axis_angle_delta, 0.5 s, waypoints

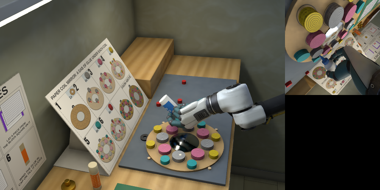R 377 -448 80, 45 -85 -26, 74 52 -43, 29, tips 15 21 125, 23 65 126, 6 65 125, -10 43 56, -22 42 51. Base. Camera 553 383 684, -7 -85 -53, -99 12 -7

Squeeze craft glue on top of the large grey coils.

position: 0.0 0.0 -0.4; rotation: -0.20 -0.94 -0.26 0.6; gripper: 1.5; thumb: 0.1 2.2 -0.5; index: -0.1 -0.9 -0.3; middle: -0.1 -1.4 -0.6; ring: 0.0 -0.1 0.0; little: 0.0 0.0 0.0
base: 0.0 0.0 0.0
